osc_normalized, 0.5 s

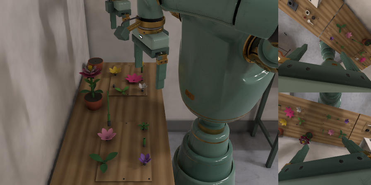R 374 -172 466, 0 0 -100, 0 100 0, 110. L 436 180 487, 0 0 -100, 0 -100 0, 110. Base. Camera 736 739 858, -36 -74 -56, -90 43 1

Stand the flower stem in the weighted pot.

[0.057, -0.044, -0.252, -0.001, 0.001, -0.366, -0.60, 0.000, 0.000, 0.000, 0.000, 0.000, 0.000, -1.00, 0.000, 0.000, 0.000]
